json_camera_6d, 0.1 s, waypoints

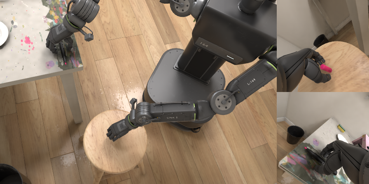R -278 -156 883, -14 41 90, -94 22 -25, 34, tips 13 16 104, 18 62 105, 3 63 105, -10 63 102, -23 65 91. L -96 173 1077, -14 40 90, 91 -31 28, 38, tips 12 -14 105, 18 -65 105, 3 -64 105, -10 -65 102, -24 -66 91. Camera 1537, 15 -41 -90
{"right": {"position": [-0.278, -0.156, 0.883], "rotation": [0.305, 0.884, -0.354, -0.942, 0.224, -0.251], "gripper": 0.034, "thumb": [0.013, 0.016, 0.104], "index": [0.018, 0.062, 0.105], "middle": [0.003, 0.063, 0.105], "ring": [-0.010, 0.063, 0.102], "little": [-0.023, 0.065, 0.091]}, "left": {"position": [-0.096, 0.173, 1.077], "rotation": [-0.394, -0.861, 0.322, 0.908, -0.309, 0.284], "gripper": 0.038, "thumb": [0.012, -0.014, 0.105], "index": [0.018, -0.065, 0.105], "middle": [0.003, -0.064, 0.105], "ring": [-0.010, -0.065, 0.102], "little": [-0.024, -0.066, 0.091]}}

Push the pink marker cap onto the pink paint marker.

{"right": {"position": [-0.278, -0.155, 0.883], "rotation": [0.308, 0.884, -0.352, -0.941, 0.228, -0.251], "gripper": 0.034, "thumb": [0.013, 0.016, 0.104], "index": [0.018, 0.062, 0.106], "middle": [0.003, 0.063, 0.105], "ring": [-0.010, 0.063, 0.102], "little": [-0.023, 0.065, 0.091]}, "left": {"position": [-0.096, 0.173, 1.078], "rotation": [-0.403, -0.858, 0.319, 0.903, -0.317, 0.290], "gripper": 0.037, "thumb": [0.012, -0.014, 0.105], "index": [0.018, -0.065, 0.105], "middle": [0.003, -0.065, 0.105], "ring": [-0.010, -0.065, 0.102], "little": [-0.024, -0.066, 0.091]}}
